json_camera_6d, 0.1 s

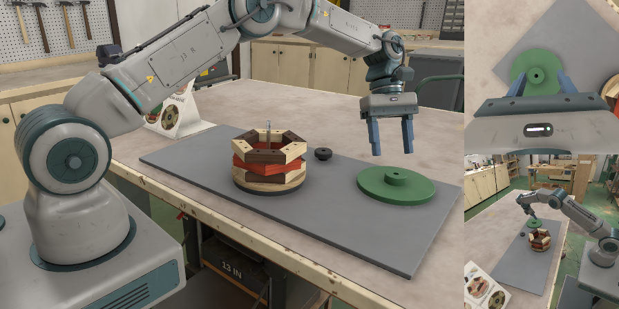R 352 -11 776, 7 100 -6, -99 7 -11, 64. Base. Camera 426, -4 -91 -41
{"arm": {"position": [0.352, -0.011, 0.776], "rotation": [0.102, -0.067, -0.993, -0.992, 0.066, -0.106], "gripper": 0.064}, "base": [0.000, 0.000, 0.000]}

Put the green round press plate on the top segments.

{"arm": {"position": [0.368, -0.001, 0.779], "rotation": [0.155, -0.074, -0.985, -0.982, 0.099, -0.162], "gripper": 0.064}, "base": [0.000, 0.000, 0.000]}
